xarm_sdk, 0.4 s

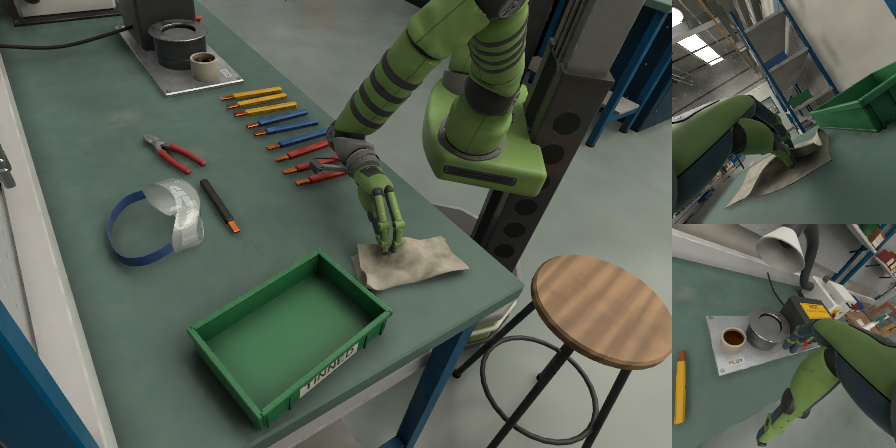R 681 34 216, 0 0 -100, 100 0 0, 118, tips 15 -28 141, 23 110 144, 6 110 144. L 233 688 28, -40 59 -70, 39 -59 -71, 5, tips 15 -32 146, 23 -51 143, 6 -53 143. Camera 251 1271 599, 9 -73 -68, -97 -20 9
right.set_servo_cartesian([681.5, 34.0, 216.3, -179.9, 0.1, 90.0])
right.set_gripper_position(850)
right.move_thumb(15.1, -27.7, 140.8)
right.move_index(23.2, 110.2, 143.8)
right.move_middle(6.2, 110.4, 143.8)
left.set_servo_cartesian([232.5, 688.0, 28.3, -134.8, 0.0, 33.9])
left.set_gripper_position(33)
left.move_thumb(14.6, -32.4, 146.2)
left.move_index(22.7, -50.9, 143.4)
left.move_middle(6.0, -52.9, 143.2)

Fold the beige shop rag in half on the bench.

right.set_servo_cartesian([681.7, 33.9, 216.2, -179.9, 0.1, 90.0])
left.set_servo_cartesian([243.0, 670.0, 39.3, -135.8, -0.2, 34.6])
left.set_gripper_position(138)
left.move_thumb(14.6, -23.1, 146.1)
left.move_index(23.2, -59.0, 143.5)
left.move_middle(6.0, -58.4, 143.3)
